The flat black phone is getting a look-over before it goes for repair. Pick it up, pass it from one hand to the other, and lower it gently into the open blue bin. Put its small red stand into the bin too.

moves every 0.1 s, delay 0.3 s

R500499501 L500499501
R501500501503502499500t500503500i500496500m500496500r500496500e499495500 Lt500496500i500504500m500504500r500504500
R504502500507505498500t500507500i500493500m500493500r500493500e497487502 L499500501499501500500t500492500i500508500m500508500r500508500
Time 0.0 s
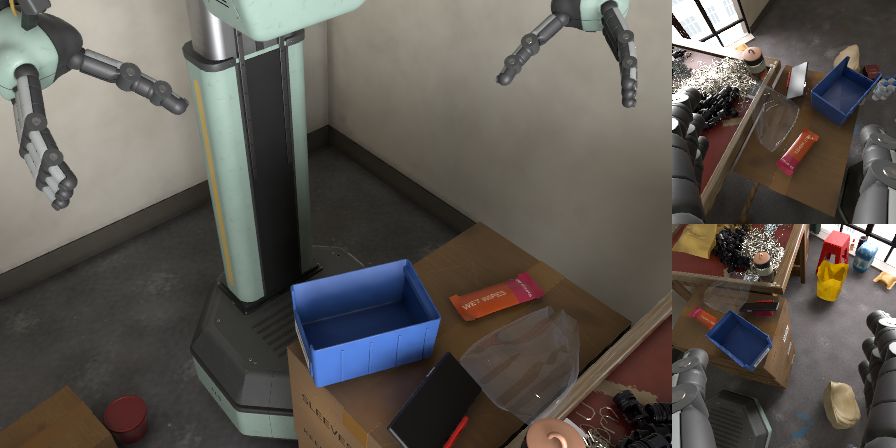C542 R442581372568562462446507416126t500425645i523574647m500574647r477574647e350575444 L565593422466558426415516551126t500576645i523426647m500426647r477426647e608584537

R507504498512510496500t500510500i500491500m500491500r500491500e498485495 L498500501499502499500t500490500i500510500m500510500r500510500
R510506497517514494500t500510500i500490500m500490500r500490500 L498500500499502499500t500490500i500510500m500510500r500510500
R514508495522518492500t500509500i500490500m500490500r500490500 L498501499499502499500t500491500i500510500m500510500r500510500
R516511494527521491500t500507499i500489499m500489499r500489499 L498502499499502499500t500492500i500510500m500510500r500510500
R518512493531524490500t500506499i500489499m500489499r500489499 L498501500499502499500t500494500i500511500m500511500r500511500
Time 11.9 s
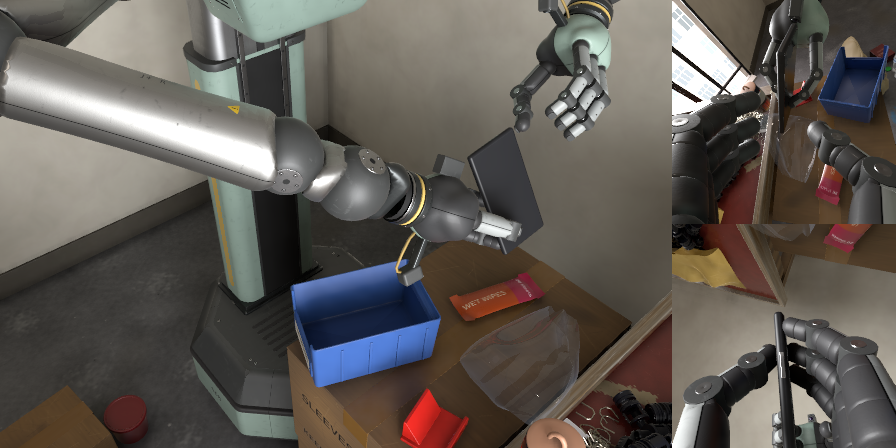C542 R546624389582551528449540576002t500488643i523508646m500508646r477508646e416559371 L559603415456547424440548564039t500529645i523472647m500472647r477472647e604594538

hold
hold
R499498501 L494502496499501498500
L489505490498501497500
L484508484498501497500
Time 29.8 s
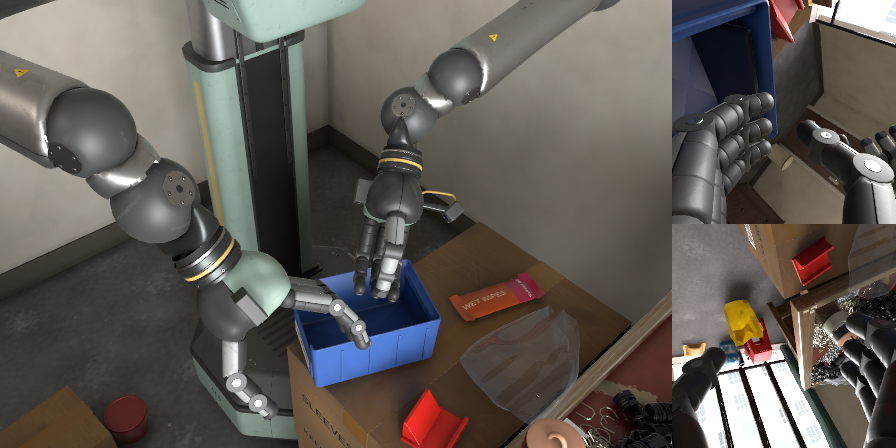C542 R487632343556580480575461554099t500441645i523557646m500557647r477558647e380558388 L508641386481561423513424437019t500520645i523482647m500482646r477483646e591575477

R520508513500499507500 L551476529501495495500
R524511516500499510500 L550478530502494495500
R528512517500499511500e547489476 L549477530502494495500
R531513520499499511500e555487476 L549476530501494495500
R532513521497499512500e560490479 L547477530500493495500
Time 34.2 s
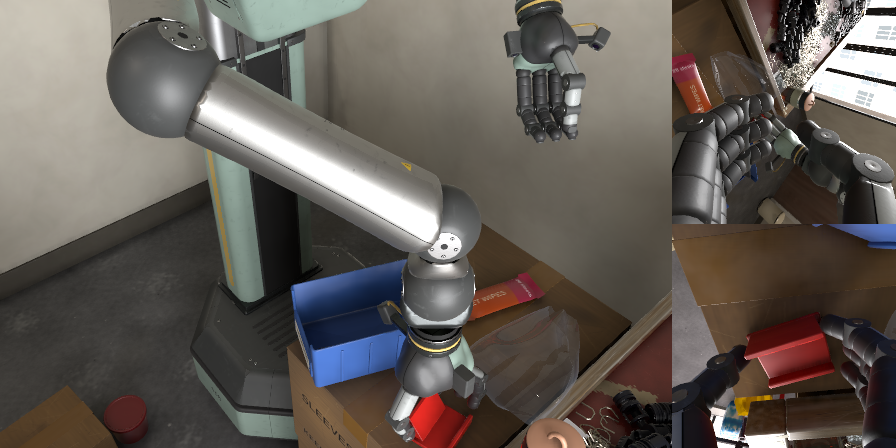C542 R523673353506600496579498562075t500465646i523536647m500557647r477558647e457564372 L567609421513564424513423437019t500520645i523482647m500482646r477483646e612550528

Rt500518494
Rt500519494
Rt500519495
Rt500518496
R499498501
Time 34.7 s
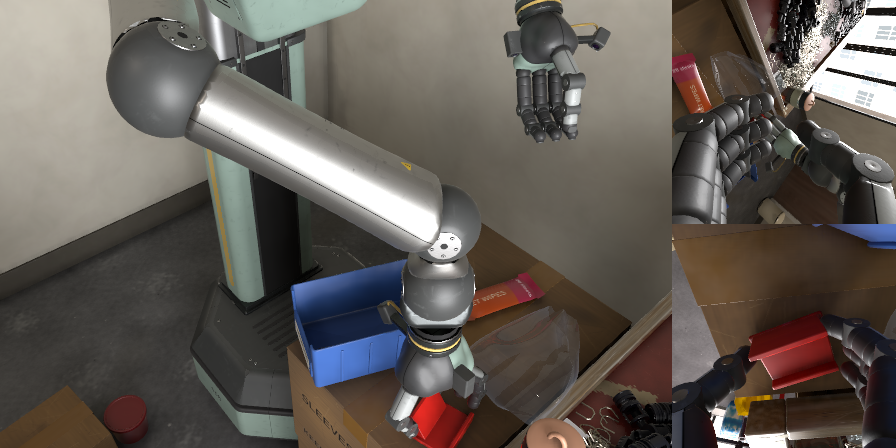C542 R523673353506600496579498562070t500470643i523538648m500557647r477558647e457564372 L567609421513564424513423437019t500520645i523482647m500482646r477483646e612550528

R499494501e504494500
R499490501e502492500
R499486502
R498484502
R498486501
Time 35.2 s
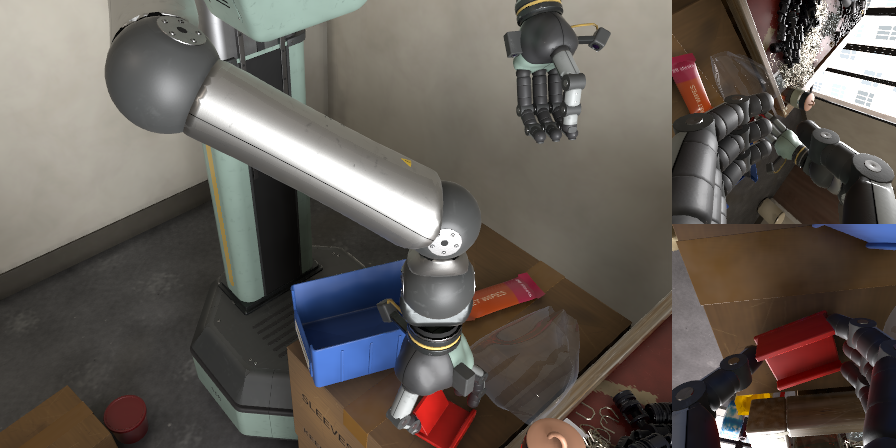C542 R523671354506600496578498562066t500474643i523542648m500557647r477558647e457562372 L567609421513564424513423437019t500520645i523482647m500482646r477483646e612549528

R499491501
hold
R499498501
hold
hold
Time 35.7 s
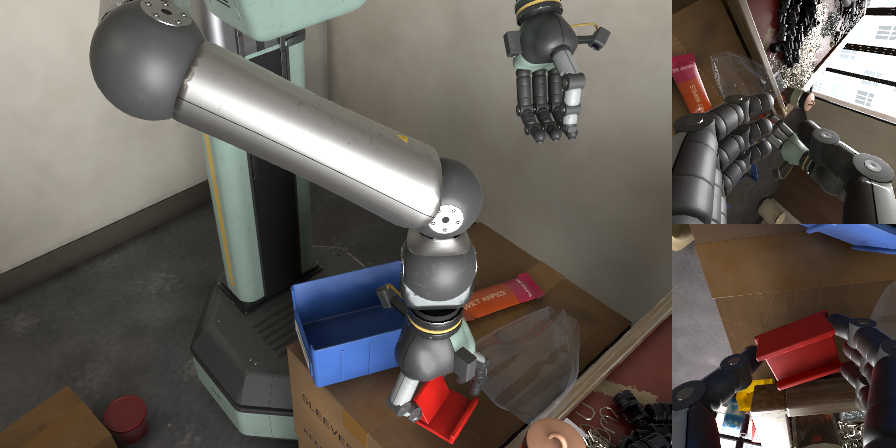C542 R523665354506600496579498562066t500474643i523542648m500557647r477558647e455559371 L567609421513564424513423437019t500520645i523482647m500482646r477483646e612549528

R498492502
R497485504500501500500
R496477506500503500500
R495470508501504501500
R492463513502505501500
R487461519502508501500
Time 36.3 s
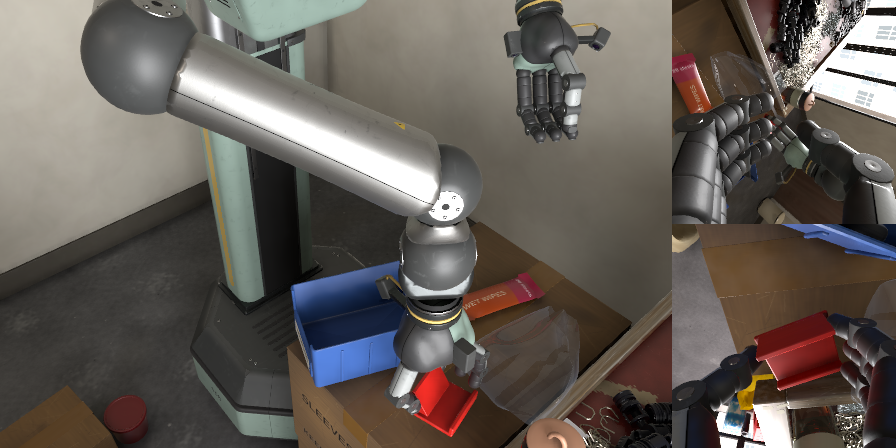C542 R522660355506600496580498560065t500474643i523542648m500557647r477558647e453556371 L567609421513564424513423437019t500520645i523482647m500482646r477483646e612549528

R481469529503513502500e486478500
R476481538504517503500e485482500
R474492542504519503500e485487500
R473498543505519503500e485490500
R474500541505518503500e485496499
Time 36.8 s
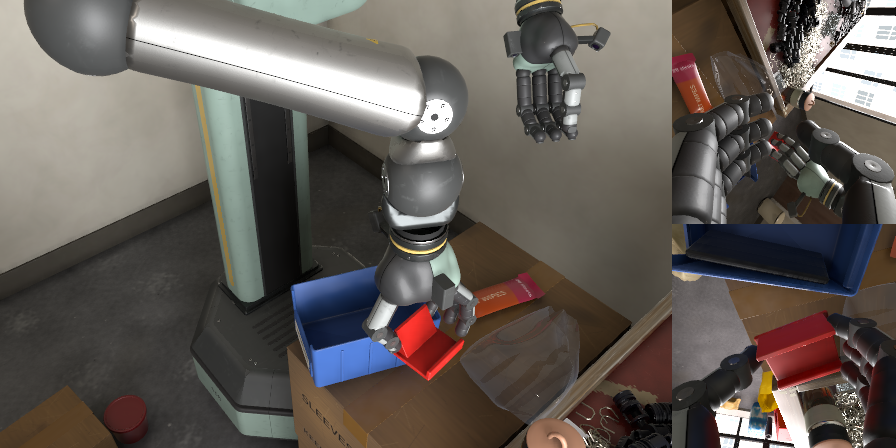C542 R514643368503600500590498543065t500474643i523542648m500557647r477558647e444546370 L567609421513564424513423437019t500520645i523482647m500482646r477483646e612550528

R477500538504517502500e487502499
R482500531504514502500
R485500524503511502500
R490500516502507501500
R493500511502504500500
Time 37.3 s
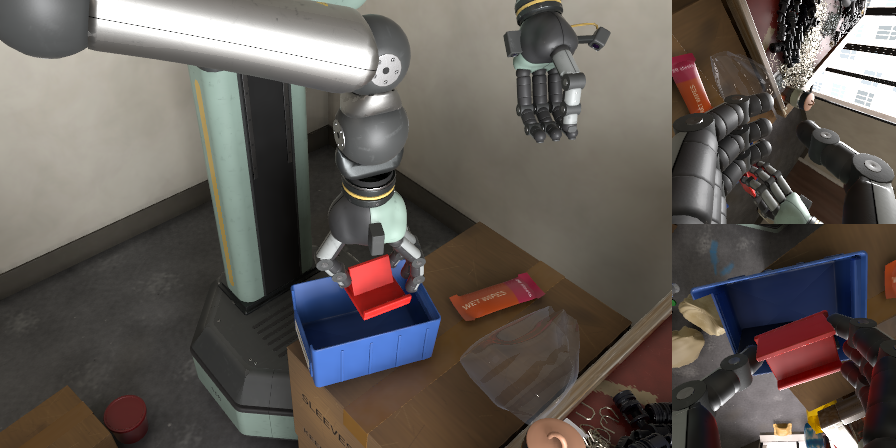C542 R501643389500600507599499512065t500474643i523542648m500557647r477558647e436544370 L567609421513564424513423437019t500520645i523482647m500482646r477483646e612549528

R496499506501502500500
hold
hold
hold
R501507501499500499500
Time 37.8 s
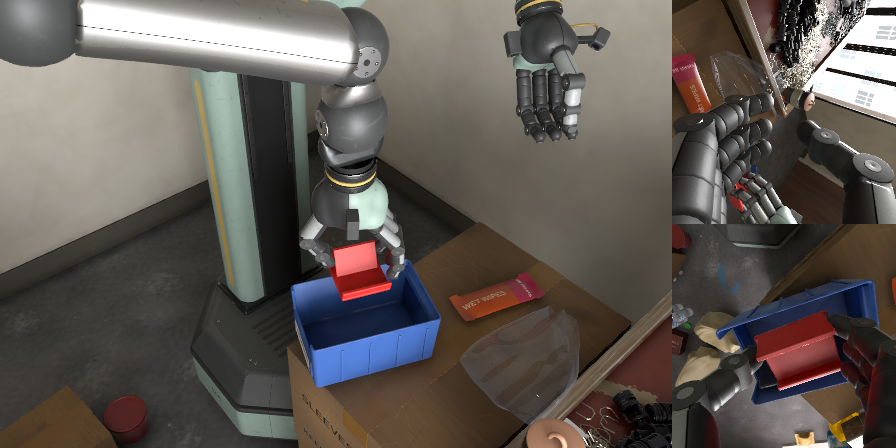C542 R498643394499600509600500504065t500474643i523542648m500557647r477558647e434545370 L567609421513564424513423437019t500520645i523482647m500482646r477483646e612550528

R501515500498499498500
R501522500498499497500
R501525500498499496500
R500527501e503514499
R500526501499500499500e506513499
R500525501499500499500e507515500
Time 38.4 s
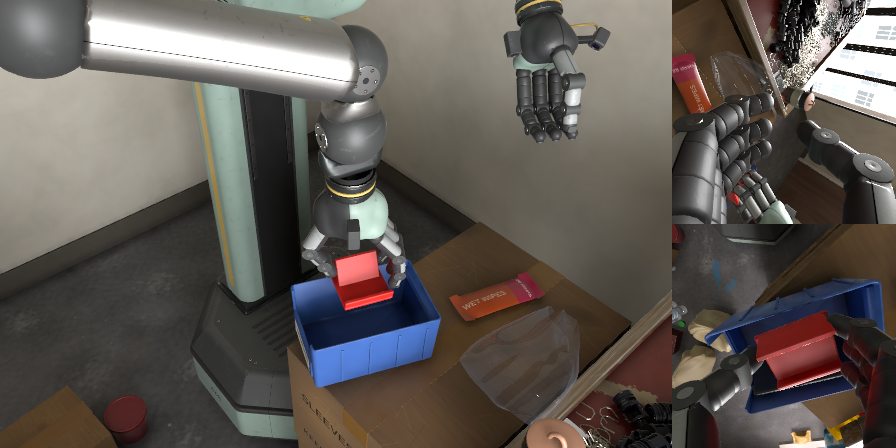C542 R499651394502600507600497505065t500474643i523542648m500557647r477558647e434551369 L567609421513564424513423437019t500520645i523482647m500482646r477483646e612549528

R500525501e507514500
R499521501
R500515501
R499511501
R499508500
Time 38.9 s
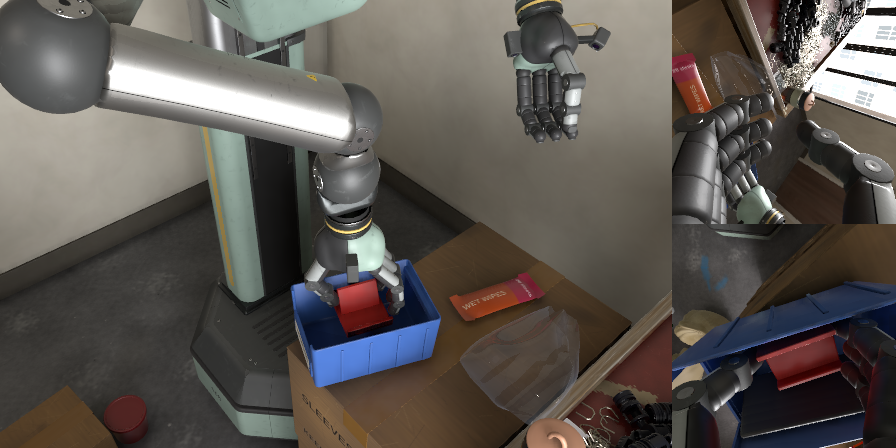C542 R500666394504600506600496506065t500474643i523542648m500557647r477558647e437558369 L567609421513564424513423437019t500520645i523482647m500482646r477483646e612549528

R499507500
R500506501
R500503501
hold
hold
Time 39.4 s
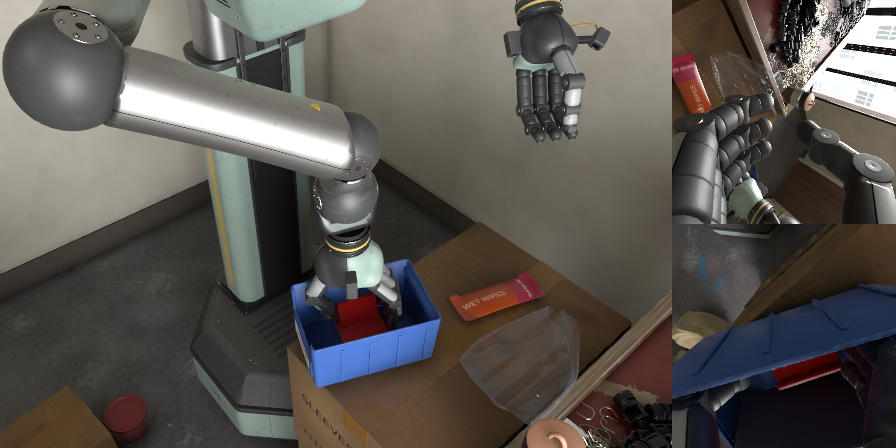C542 R499671394504600505600496506065t500474643i523542648m500557647r477558647e438561369 L567609421513564424513423437019t500520645i523482647m500482646r477483646e612550528

Rt500489500i500510500
Rt500475500i500516499
Rt500472500i500519498
Rt500477499i500512498
Rt500494500i500500499
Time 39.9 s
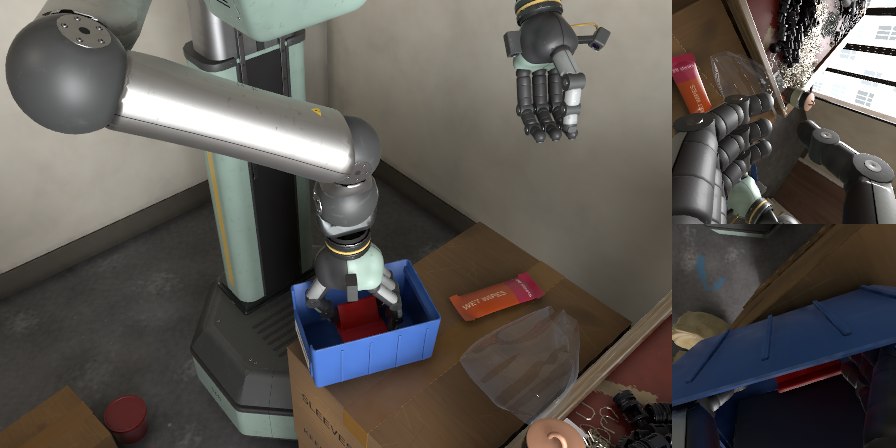C542 R500672394504600505600495506073t500467644i523549648m500557647r477558647e438561369 L567609421513564424513423437019t500520645i523482647m500482646r477483646e612550528

Rt500504501i500494501
Rt500507501
hold
Ri500498500
hold
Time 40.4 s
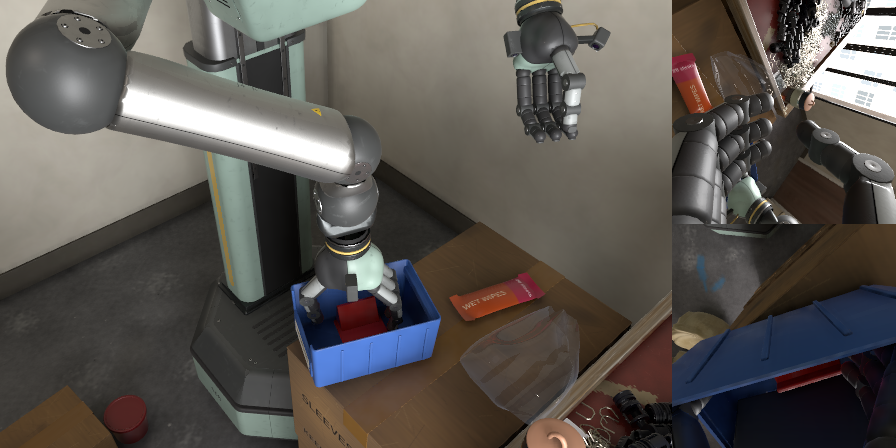C542 R500672394504600505600495506087t500453644i523555647m500557647r477558647e438561369 L567609421513564424513423437019t500520645i523482647m500482646r477483646e612550528

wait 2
R499493500
R499486500t500499500i500501500
R499480499
R500474499
R501467499i500501499
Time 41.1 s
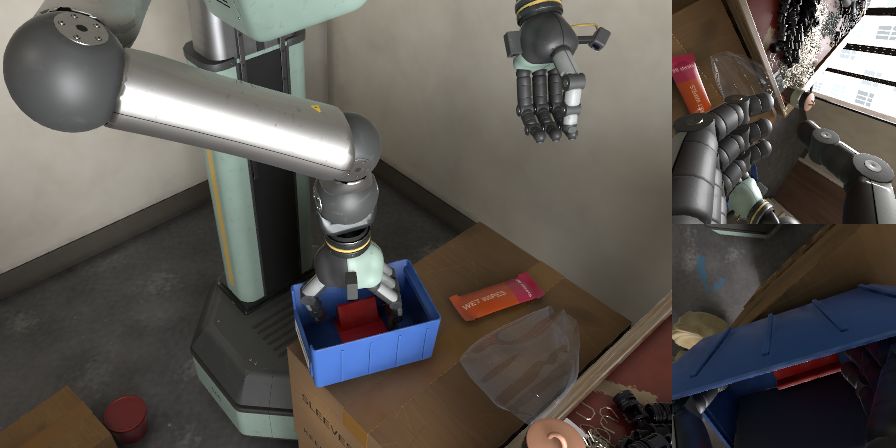C542 R499669394504600505600495506085t500455645i523553647m500557647r477558647e437560369 L567609421513564424513423437019t500520645i523482647m500482646r477483646e612550528

R500462497e494477501
R497460494498500499500e490475502
R494459489494500498500
R486465478487500494500
R479471466480500490500
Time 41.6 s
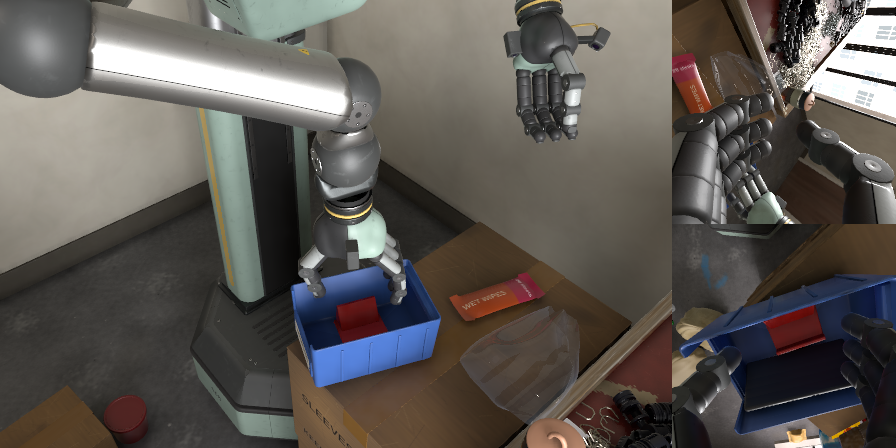C542 R499651392505600504600494506086t500454645i523554646m500557647r477558647e432549369 L567609421513564424513423437019t500520645i523482647m500482646r477483646e612549528

R475476461477500489500
R475478462477500489500
R478481467479500490500
R482484472482500492500
R486487478486500494500
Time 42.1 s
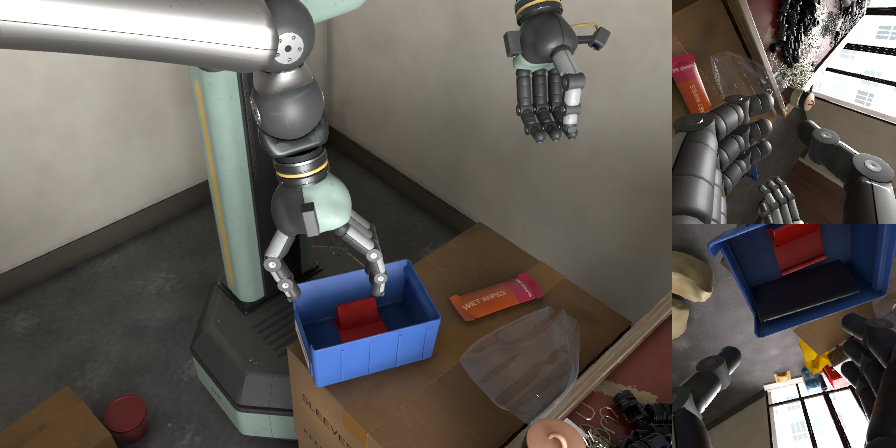C542 R488634372524591467597479511086t500454645i523554646m500557647r477558647e408546373 L567609421513564424513423437019t500520645i523482647m500482646r477483646e612550528

R489489482489500495500
R492493488492500496500
R495495493494500497500
R497497497
hold
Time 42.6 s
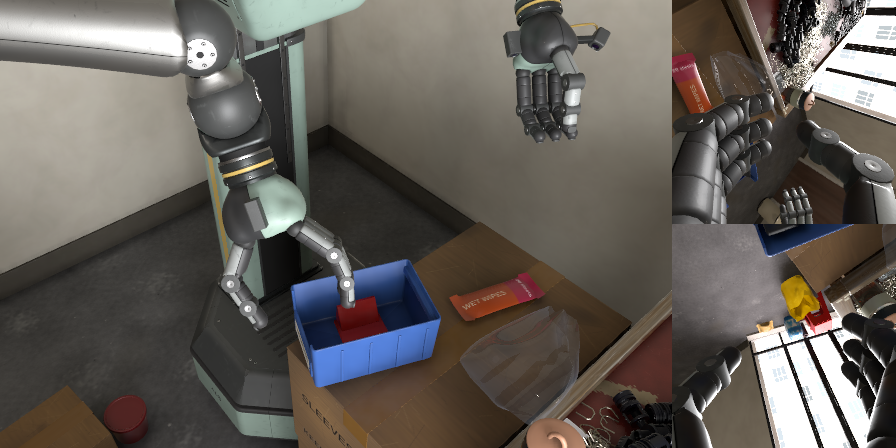C542 R482629361532580449595472516086t500454645i523554646m500557647r477558647e390552381 L567609421513564424513423437019t500520645i523482647m500482646r477483646e612550528

hold
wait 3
R501499502
hold
hold
hold
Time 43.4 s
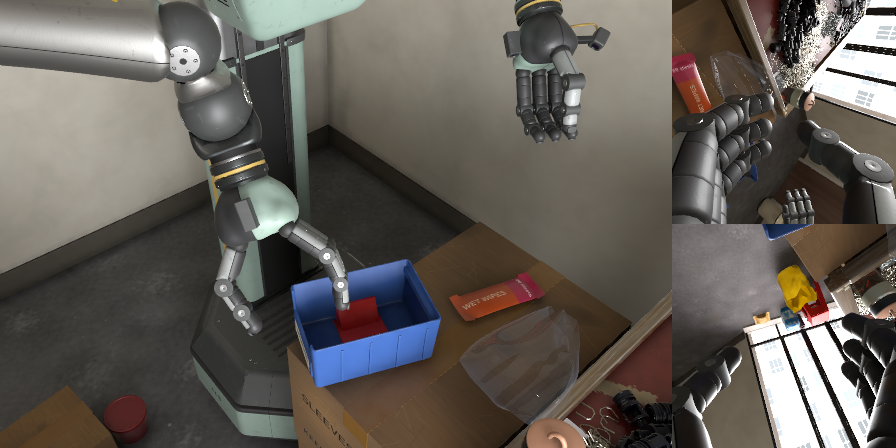C542 R482628360533578447594472517086t500454645i523554646m500557647r477558647e388552382 L567609421513564424513423437019t500520645i523482647m500482646r477483646e612550528

hold
hold
hold
hold
hold
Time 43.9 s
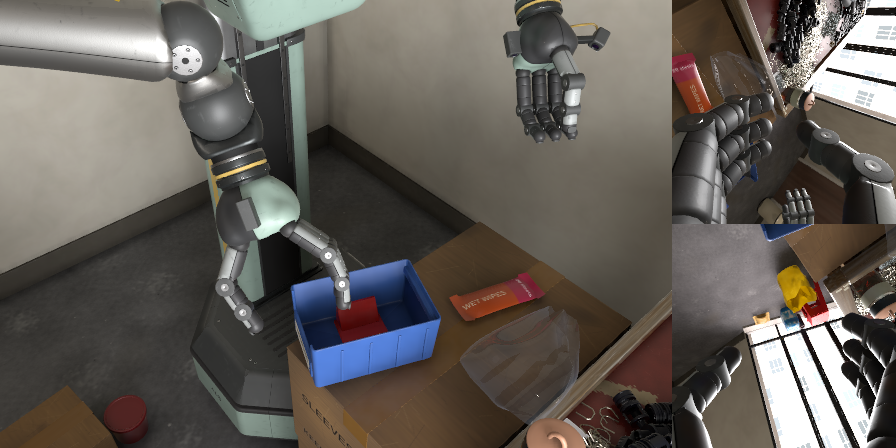C542 R482628360533578447594472517086t500454645i523554646m500557647r477558647e389552382 L567609421513564424513423437019t500520645i523482647m500482646r477483646e612550528

hold
hold
hold
hold
hold
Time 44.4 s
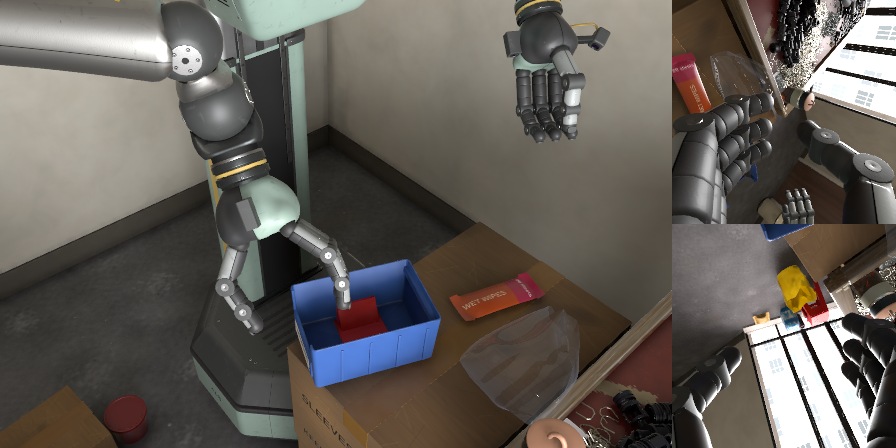C542 R482628360533578447594472517086t500454645i523554646m500557647r477558647e389552382 L567609421513564424513423437019t500520645i523482647m500482646r477483646e612550528

done
